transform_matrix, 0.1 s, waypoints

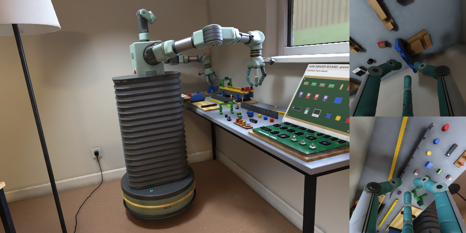R 553 -440 900, 0 0 -100, -100 0 0, 30, tips 0 -23 146, 20 11 146, -20 11 146. L 662 398 821, 24 0 -97, 0 100 0, 31, tips 0 24 146, 20 -12 146, -20 -12 146. Base. Camera -241 -1632 1093, 24 94 -24, 96 -27 -10
right matrix: -0.005 -1.000 0.004 0.553 -1.000 0.005 -0.002 -0.440 0.002 -0.004 -1.000 0.900; gripper: 0.030; thumb: 0.000 -0.023 0.146; index: 0.020 0.011 0.146; middle: -0.020 0.011 0.146
left matrix: -0.970 0.002 0.244 0.662 0.003 1.000 0.004 0.398 -0.244 0.005 -0.970 0.821; gripper: 0.031; thumb: 0.000 0.024 0.146; index: 0.020 -0.012 0.146; middle: -0.020 -0.012 0.146
base: 0.000 0.000 0.000

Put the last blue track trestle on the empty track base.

right matrix: -0.006 -1.000 0.006 0.553 -1.000 0.006 -0.001 -0.441 0.001 -0.006 -1.000 0.899; index: 0.020 0.011 0.147; middle: -0.020 0.011 0.147
left matrix: -0.970 0.002 0.244 0.661 0.003 1.000 0.004 0.399 -0.244 0.005 -0.970 0.783; gripper: 0.034; thumb: 0.000 0.026 0.146; index: 0.021 -0.012 0.146; middle: -0.021 -0.013 0.146
